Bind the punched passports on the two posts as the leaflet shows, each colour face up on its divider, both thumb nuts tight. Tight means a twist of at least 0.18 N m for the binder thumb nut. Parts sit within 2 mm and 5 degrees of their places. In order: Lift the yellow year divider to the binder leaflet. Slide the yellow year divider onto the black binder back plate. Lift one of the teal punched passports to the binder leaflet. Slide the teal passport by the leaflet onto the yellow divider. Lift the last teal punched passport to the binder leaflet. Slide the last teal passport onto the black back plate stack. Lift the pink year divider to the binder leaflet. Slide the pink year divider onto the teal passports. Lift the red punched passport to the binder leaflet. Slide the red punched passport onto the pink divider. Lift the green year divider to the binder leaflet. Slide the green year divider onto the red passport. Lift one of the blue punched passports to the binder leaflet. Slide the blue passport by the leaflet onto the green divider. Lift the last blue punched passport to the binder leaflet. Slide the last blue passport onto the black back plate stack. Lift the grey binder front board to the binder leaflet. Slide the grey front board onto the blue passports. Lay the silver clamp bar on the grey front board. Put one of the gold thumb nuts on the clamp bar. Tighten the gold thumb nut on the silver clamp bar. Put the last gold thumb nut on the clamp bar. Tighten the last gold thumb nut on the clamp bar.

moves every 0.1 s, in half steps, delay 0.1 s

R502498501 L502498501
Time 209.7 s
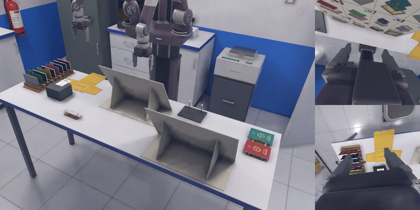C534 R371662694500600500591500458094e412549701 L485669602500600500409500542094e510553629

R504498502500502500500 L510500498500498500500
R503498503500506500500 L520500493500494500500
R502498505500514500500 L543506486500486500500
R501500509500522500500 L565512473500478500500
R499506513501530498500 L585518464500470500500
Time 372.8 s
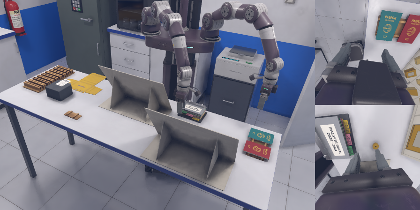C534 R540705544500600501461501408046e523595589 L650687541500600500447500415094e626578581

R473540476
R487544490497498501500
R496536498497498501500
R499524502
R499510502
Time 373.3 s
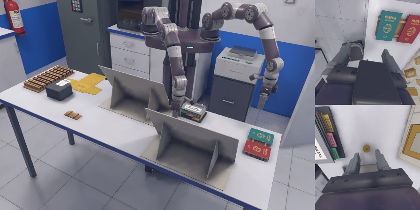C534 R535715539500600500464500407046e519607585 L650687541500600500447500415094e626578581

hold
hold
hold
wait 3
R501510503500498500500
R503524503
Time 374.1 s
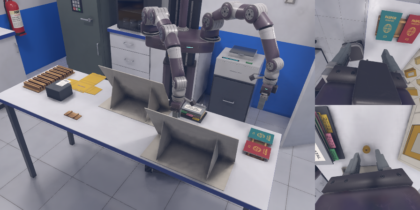C534 R535716539500600500464500407046e519609585 L650687541500600500447500415094e626578581

R505536504
R505540504
R503532503
R499518502
R499506502
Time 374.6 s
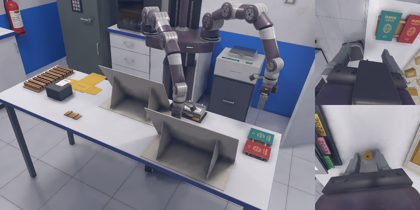C534 R536725539500600500465500406046e520618586 L650687541500600500447500415094e626578581

hold
R499498502
R499498502500500500460
R499498502500500500460
R497498501500500500460
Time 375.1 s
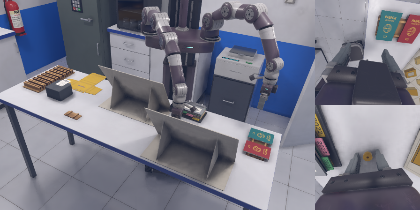C534 R536726539500600500465500406031e520619586 L650687541500600500447500415094e626578581

R497498503500500500490
R498498504500500500490
R499498502498500499490
R499498502
hold
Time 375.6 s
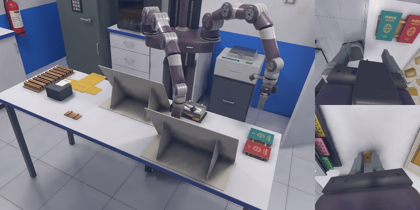C534 R536726539500600500465500406026e520619586 L650687541500600500447500415094e626578581

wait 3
R498486504
R498472504
R498450504502502501500
R498432504
R501422507500502500500
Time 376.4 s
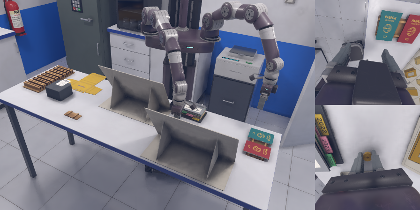C534 R536721540500600500465500406026e520613586 L650687541500600500447500415094e626578581

R506424518500504500500
R518440540
R531458561502504501500
R541476578502504501500
R548486587503506499500
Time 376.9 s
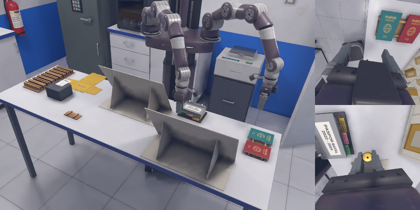C534 R540705547500600499462499407026e523594589 L650687541500600500447500415094e626578581

R549492590503506499500
R546494591
R547498589500504500500
R545500584500506500500
R535506567
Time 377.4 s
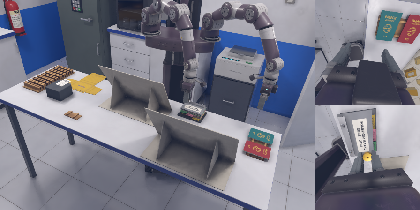C534 R552703569500600499458499409026e533585599 L650687541500600500447500415094e626578581

R524512547503502499500
R513514527
R503512512
hold
hold
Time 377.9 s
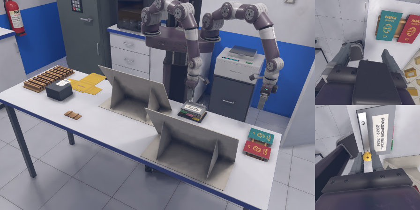C534 R558706580500600501456500410026e539586604 L650687541500600500447500415094e626578581

hold
hold
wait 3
R497500501
R499502502
R499504502498502499500
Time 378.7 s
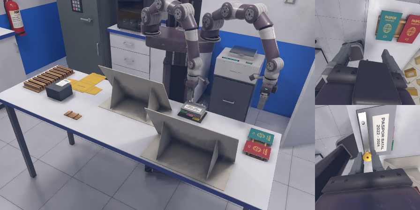C534 R558707580500600501456500410026e539586603 L650687541500600500447500415094e626578581

R500506500
R499508502
R499508502
R498508504
R498506504
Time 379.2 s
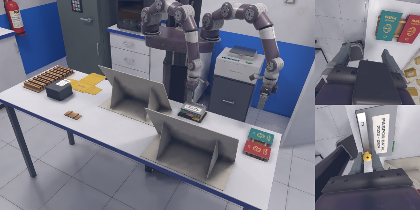C534 R558709580500600500455500411026e539588603 L650687541500600500447500415094e626578581

R499506502
R499508502
R497506501
R499498502
hold
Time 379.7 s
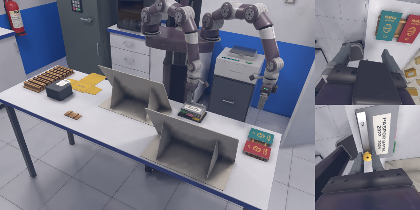C534 R558710580500600500455500411026e540590603 L650687541500600500447500415094e626578581

hold
hold
hold
hold
R499498502500520500500
R499498502500536500500
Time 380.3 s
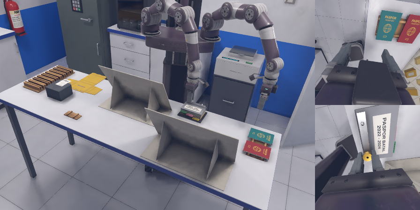C534 R558710580500600500454500411026e540590603 L650687541500600500447500415094e626578581

R499498502498528499500
hold
R499498502500502500500
hold
hold
R499498502500500500514
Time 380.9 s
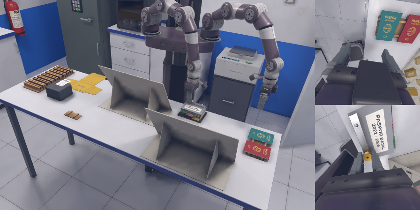C534 R558710580500600500440500420026e540590603 L650687541500600500447500415094e626578581

R499498502500500500510
hold
hold
R497498503500492500500
R497498503500454500500
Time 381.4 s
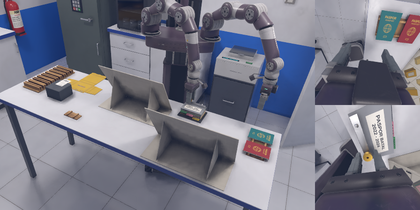C534 R559710580500600500441500420036e540590603 L650687541500600500447500415094e626578581

R497498501500414500500
R499498502500392500500
R499498502500388500500
R498498504500386500500
R498498504500386500500
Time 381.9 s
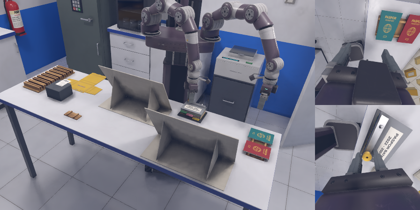C534 R558710580500600500519500402036e540590603 L650687541500600500447500415094e626578581

R498500504500388500500
R497500501500388500500
R497498501500386500500
R499498502500386500500
R498498504500388500500
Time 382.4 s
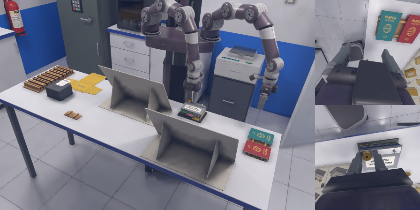C534 R558710580500600500594500466036e540590603 L650687541500600500447500415094e626578581

R498498504500388500500
R497498501500388500500
R497498501500388500500
R499498502500386500500
R498498504499386502500
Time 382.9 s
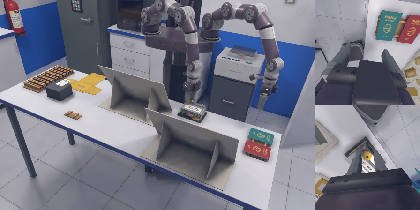C534 R558710580500600500577500563036e539589603 L650687541500600500447500415094e626578581

R498498504499388502500
R499498502500388500500
R499500502500386500500
R497500501500386500500
R499498502500388500500
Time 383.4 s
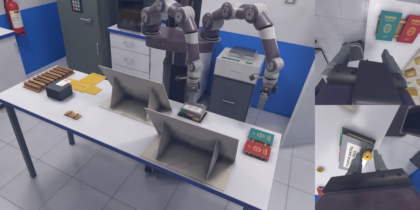C534 R558711580500600500485500599036e540590603 L650687541500600500447500415094e626578581

R499496502500388500500
R499498502500388500500
R497498501500388500500
R497498501498388499500
R499498502498386499500
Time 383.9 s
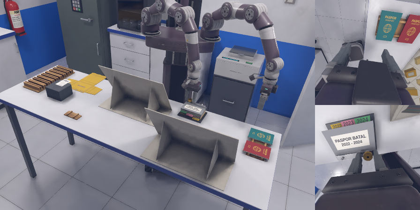C534 R558710580500600500408500538036e540590603 L650687541500600500447500415094e626578581

R498498504500386500500
R498498504500394500500
R499498502500434500500
R499498502500476500500
R499498502500496500500
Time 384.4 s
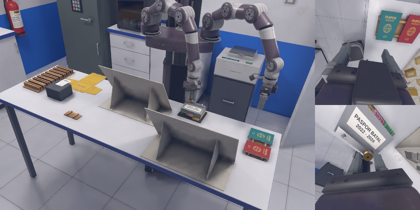C534 R559710580500600500409500459036e540589603 L650687541500600500447500415094e626578581

R497498501500500500464
hold
hold
hold
R498498504498508499500
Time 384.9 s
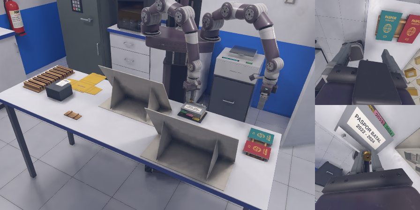C534 R558710580500600500409500459024e540589603 L650687541500600500447500415094e626578581

R499498502498546499500
R499498502500588500500
R499500502500608500500
R499500502500612500500
R501500503500614500500
